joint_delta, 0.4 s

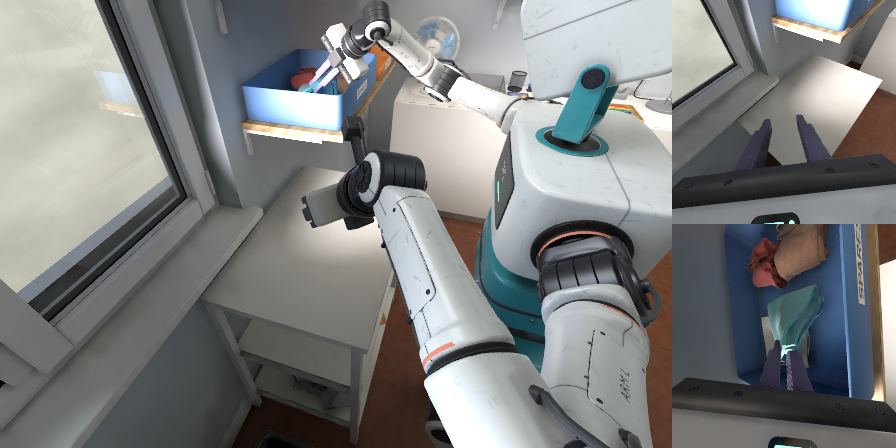R joints 91 40 -54 92 -133 102 141, 638 -309 1220, 70 -24 -67, -64 21 -74, 10. L joints 139 68 -114 131 -80 51 25, 447 142 1162, 55 -49 -67, -67 -75 0, 44. Torso joints 376. Base. Camera 254 578 1545, 27 -70 -66, -94 -34 -2

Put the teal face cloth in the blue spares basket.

R512477472474519524539496 L502499502497505502498500 T498 B500500500
